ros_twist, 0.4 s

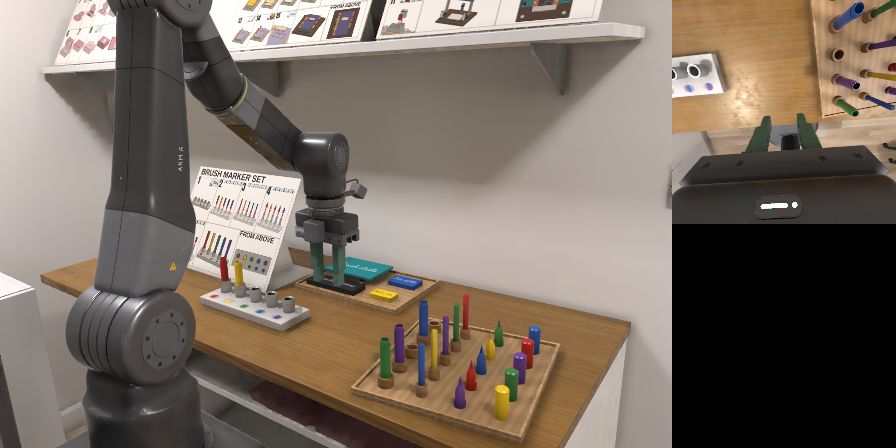R 448 -2 167, 0 1 -100, 0 -100 -1, 36. Base. Camera -267 -615 529, 74 61 -27, 63 -78 -4

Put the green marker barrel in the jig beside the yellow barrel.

twist: {linear: {x: -0.047, y: -0.220, z: -0.027}, angular: {x: 0.00, y: 0.00, z: 0.00}}
gripper: {position: 0.036}
cmd_vel: {linear: {x: 0.000, y: 0.000}, angular: {z: 0.000}}
